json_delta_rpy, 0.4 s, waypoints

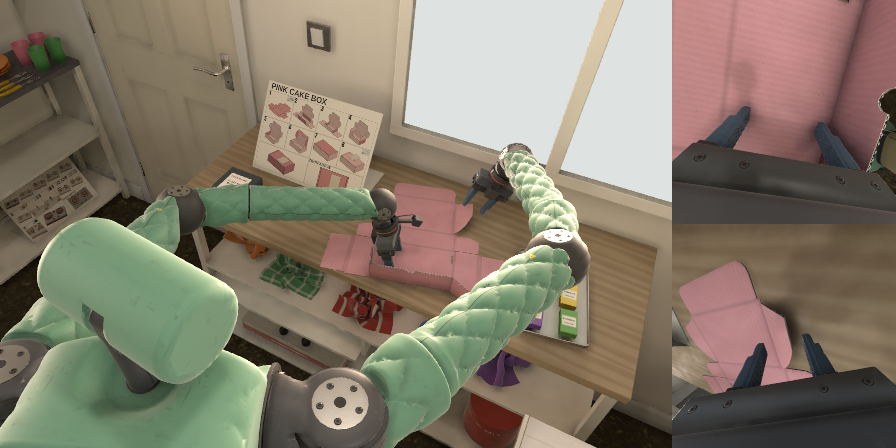R 959 -573 58, 6 37 -93, -14 -92 -38, 50. L 754 -338 17, -4 -25 -97, -99 15 0, 90. Base. Camera -230 -281 1136, 70 8 -71, 10 -99 -1

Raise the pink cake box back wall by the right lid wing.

{"right": {"position": {"x": 7.0, "y": 12.6, "z": -18.6}, "rotation": {"roll": 13.0, "pitch": -2.3, "yaw": 1.1}}, "left": {"position": {"x": -1.5, "y": -1.7, "z": -12.3}, "rotation": {"roll": -0.3, "pitch": 0.0, "yaw": -0.7}}, "base": {"forward": -0.3, "left": -0.4, "turn_left": 0.0}}
